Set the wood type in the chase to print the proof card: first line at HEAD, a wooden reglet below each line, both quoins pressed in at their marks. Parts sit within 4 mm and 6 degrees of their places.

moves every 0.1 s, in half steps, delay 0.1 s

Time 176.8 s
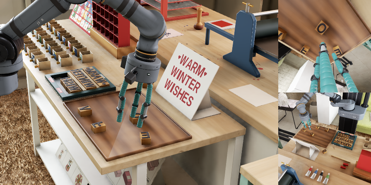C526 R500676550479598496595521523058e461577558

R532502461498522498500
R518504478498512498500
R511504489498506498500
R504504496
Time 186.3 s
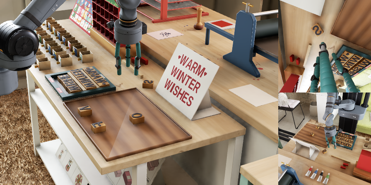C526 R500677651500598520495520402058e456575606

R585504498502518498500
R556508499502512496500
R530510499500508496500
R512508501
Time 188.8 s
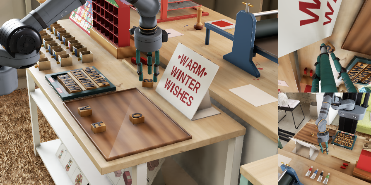C526 R510681650503598521487521403047e464581607

R467458505500494500500
R445462509500490500500
R417476513500484500500
R396488517498478502500
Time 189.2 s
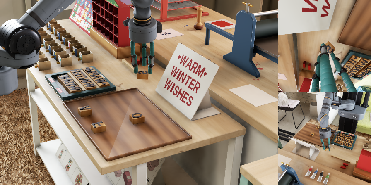C526 R501673652502598521493521403047e455572606

R384496520498476502500
R373500523500474504500e440476499
R369500522500474504500
R370498518500474502500
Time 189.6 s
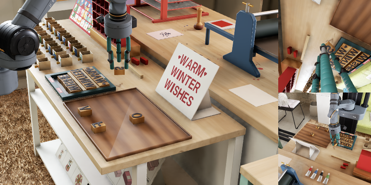C526 R471672657498598521513521403047e441566605

R372500521500474502500
R372502521498474504500
R376500521498474504500
R380500521500476502500
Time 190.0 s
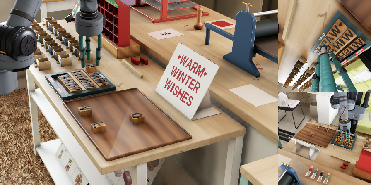C526 R443672661494598519532520407047e428561607

R394500519500478502500
R414502514500482502500
R443508509500488502500
R467512505500492502500
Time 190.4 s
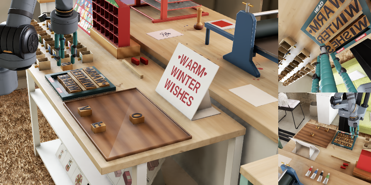C526 R425673664491598518544520412047e421559610

R484512503
R496510502
hold
R500502500
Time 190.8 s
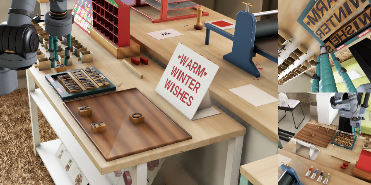C526 R423675664490598518546520413047e420560611

hold
hold
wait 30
R502500498502504500500
R504502498502506502500
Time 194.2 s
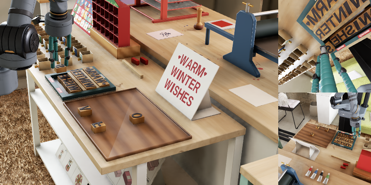C526 R423675664490598518545520413047e420560611

R502506498
R502508500
R500508500
R500508500
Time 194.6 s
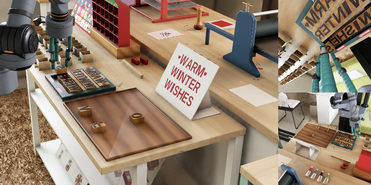C526 R423677664490598519543521412047e421561611

R500506498
R500504498
R500504498
R502502496
